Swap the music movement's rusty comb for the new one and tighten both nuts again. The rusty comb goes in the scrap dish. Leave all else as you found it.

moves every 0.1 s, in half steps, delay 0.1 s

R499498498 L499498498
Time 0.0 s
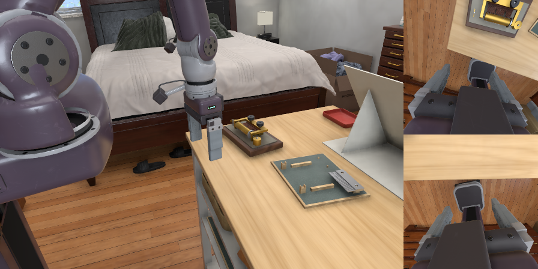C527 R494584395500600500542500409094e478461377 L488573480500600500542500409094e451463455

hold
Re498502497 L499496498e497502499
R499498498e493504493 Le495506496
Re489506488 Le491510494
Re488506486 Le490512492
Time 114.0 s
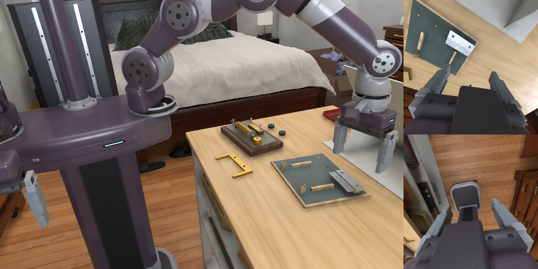C527 R414583335500600500406500466094e389471370 L582596391500600500553500415093e526502407

hold
hold
hold
L500508514500510500500
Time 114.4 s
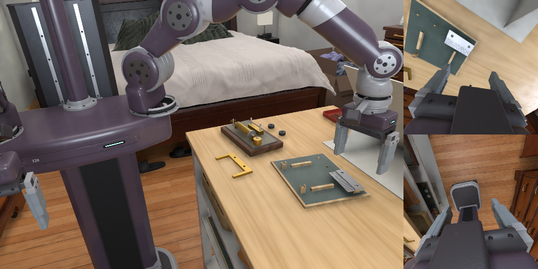C527 R414584335500600500406500466094e389471369 L582597391500600500553500415093e526502407

L506522530500522500500
L511540548500528500500
L516552559500532500500
L516558557500534500500
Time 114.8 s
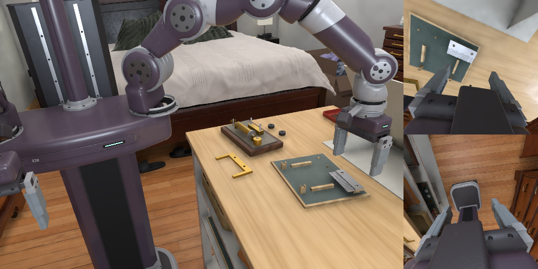C527 R414584335500600500406500466094e389471369 L584603398499600500539500408093e528505410

L514552546499532498500
L508540531501522497500
L504526517501514497500
L499514506
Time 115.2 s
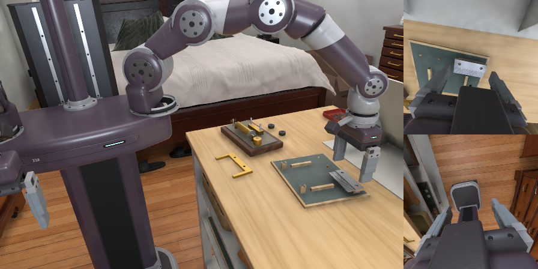C527 R414584335500600500406500466094e389471369 L587613406499600500521500402093e533513414

L498506501
L498500501
L498498501500500500500
hold
hold
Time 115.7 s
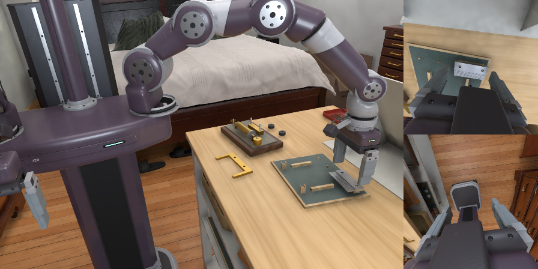C527 R414584335500600500406500466094e389471369 L587615407499600500519500402093e533514415

L497510499
L494524499500502500500
L494528499
L497522502
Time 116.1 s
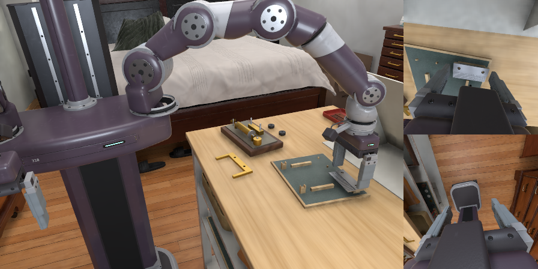C527 R414584335500600500406500466094e389471369 L587618406499600500518500402093e534516414

L498514501
L498508501
hold
hold
